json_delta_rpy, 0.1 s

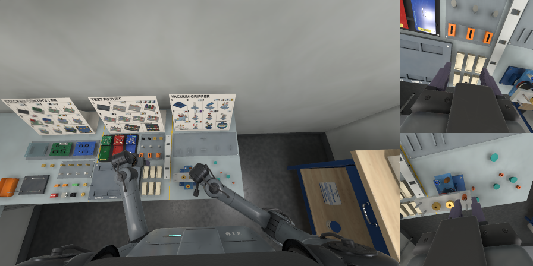R 228 2 179, 0 0 -100, 0 -100 0, 25. L 299 349 155, 0 0 -100, 0 -100 0, 71. Base. Camera 212 -2 980, 31 -1 -95, -3 -100 0

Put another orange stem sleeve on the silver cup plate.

{"right": {"position": {"x": 0.5, "y": -13.4, "z": -3.1}, "grip": 0.30}}
